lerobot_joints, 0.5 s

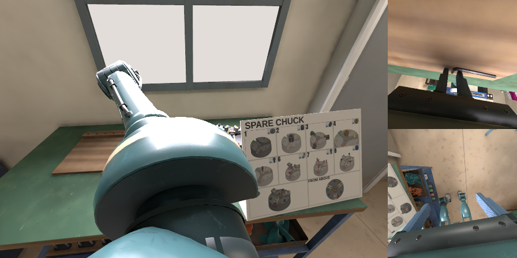R joints 107 18 -73 77 -79 115 -117, 475 -74 332, 0 0 -100, 0 -100 0, 110. L joints 61 117 -132 62 142 -91 -8, -102 597 28, -17 -69 -71, 97 -24 1, 19. Torso joints 363. Base. Head 80 34. Camera 45 86 490, 15 82 -56, 98 -18 0
{"right_j1.pos": 106.6, "right_j2.pos": 18.0, "right_j3.pos": -72.6, "right_j4.pos": 76.5, "right_j5.pos": -78.7, "right_j6.pos": 115.0, "right_j7.pos": -116.5, "right_grip.pos": 100, "left_j1.pos": 61.1, "left_j2.pos": 117.5, "left_j3.pos": -131.6, "left_j4.pos": 61.9, "left_j5.pos": 141.8, "left_j6.pos": -90.8, "left_j7.pos": -8.3, "left_grip.pos": 18, "t1.pos": 363.0, "forward.pos": 0.0, "left.pos": 0.0, "turn_left.pos": 0.0, "pan.pos": 79.7, "tilt.pos": 33.8}

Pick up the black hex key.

{"right_j1.pos": 106.7, "right_j2.pos": 17.8, "right_j3.pos": -72.6, "right_j4.pos": 76.3, "right_j5.pos": -78.7, "right_j6.pos": 115.1, "right_j7.pos": -116.5, "right_grip.pos": 100, "left_j1.pos": 61.5, "left_j2.pos": 117.2, "left_j3.pos": -132.2, "left_j4.pos": 61.7, "left_j5.pos": 142.0, "left_j6.pos": -90.5, "left_j7.pos": -8.4, "left_grip.pos": 0, "t1.pos": 362.5, "forward.pos": -0.3, "left.pos": 0.0, "turn_left.pos": 0.0, "pan.pos": 79.6, "tilt.pos": 33.8}
